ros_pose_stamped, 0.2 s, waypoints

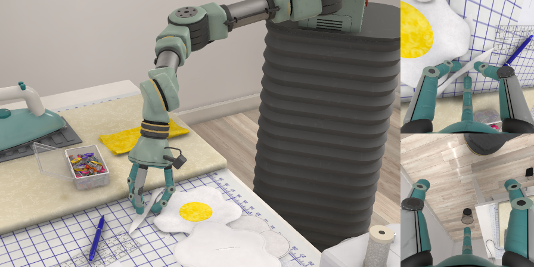R 452 4 267, 0 0 -100, 0 100 0, 142, tips 0 -82 147, 71 41 147, -71 41 147. L 328 794 19, 2 39 -92, 5 92 39, 29, tips 0 23 146, 20 -11 146, -20 -10 146. Camera -41 1793 797, 21 -84 -49, -97 -26 3
right_pose: {position: {x: 0.4525, y: 0.0037, z: 0.2670}, orientation: {x: 0.000, y: -1.000, z: 0.000, w: 0.001}}
right_gripper: {position: 0.1421}
right_thumb: {thumb_x: 0.0000, thumb_y: -0.0818, thumb_z: 0.1467}
right_index: {index_x: 0.0707, index_y: 0.0408, index_z: 0.1467}
right_middle: {middle_x: -0.0707, middle_y: 0.0408, middle_z: 0.1467}
left_pose: {position: {x: 0.3280, y: 0.7936, z: 0.0188}, orientation: {x: 0.028, y: 0.979, z: 0.200, w: 0.003}}
left_gripper: {position: 0.0293}
left_thumb: {thumb_x: 0.0000, thumb_y: 0.0230, thumb_z: 0.1464}
left_index: {index_x: 0.0199, index_y: -0.0108, index_z: 0.1463}
left_middle: {middle_x: -0.0198, middle_y: -0.0103, middle_z: 0.1464}

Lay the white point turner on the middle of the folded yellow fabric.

right_pose: {position: {x: 0.4527, y: 0.0044, z: 0.2668}, orientation: {x: 0.000, y: -1.000, z: 0.000, w: 0.001}}
left_pose: {position: {x: 0.3279, y: 0.7931, z: 0.0173}, orientation: {x: 0.028, y: 0.979, z: 0.200, w: 0.002}}
left_gripper: {position: 0.0211}
left_thumb: {thumb_x: 0.0000, thumb_y: 0.0180, thumb_z: 0.1464}
left_index: {index_x: 0.0159, index_y: -0.0088, index_z: 0.1463}
left_middle: {middle_x: -0.0158, middle_y: -0.0093, middle_z: 0.1464}
